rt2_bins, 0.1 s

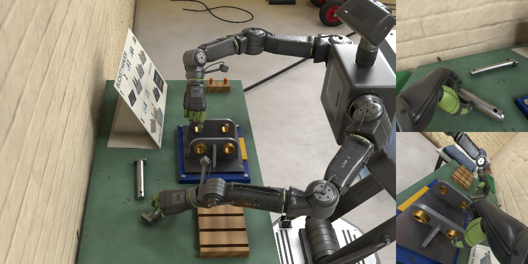R 558 17 963, -1 1 -100, -2 100 1, 42, tips 15 8 124, 15 85 126, 6 43 74, -10 40 66, -21 40 59. L 671 325 874, 22 -47 -86, -98 -14 -17, 37, tips 16 -11 124, 15 -82 125, 6 -44 74, -10 -40 66, -22 -39 60. Base. Camera 646 1501 2072, -4 -79 -61, -100 3 3

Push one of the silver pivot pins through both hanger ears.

0 128 128 128 128 128 128 146 128 128 128 128 128 128 128 128 128 128 128 128 128 128 128 128 128 128 130 128 125 161 127 128 128 128 130 128 128 128 128 128 128 128 128 128 128 128 128 128
